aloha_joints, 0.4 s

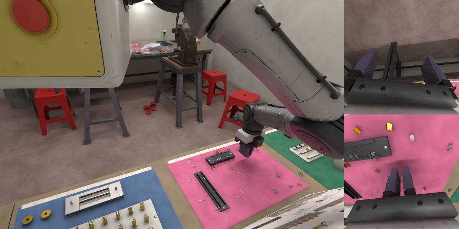R joints -35 46 11 95 48 -66 -25, 207 -554 54, 0 0 -100, 37 -93 0, 10. L joints 34 22 -40 86 37 -100 35, 537 187 182, 0 0 -100, 0 -100 0, 94. Torso joints 547. Base. Camera -339 -189 554, 86 -11 -51, -10 -99 3
[0.597, 0.384, -0.692, 1.493, 0.652, -1.747, 0.606, 1.00, -0.608, 0.808, 0.188, 1.657, 0.846, -1.159, -0.445, 0.11, 0.547, 0.000, 0.000, 0.000]

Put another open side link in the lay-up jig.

[0.597, 0.384, -0.692, 1.493, 0.652, -1.747, 0.606, 1.00, -0.555, 0.745, 0.106, 1.774, 0.729, -1.235, -0.279, 0.10, 0.546, 0.000, 0.000, 0.000]
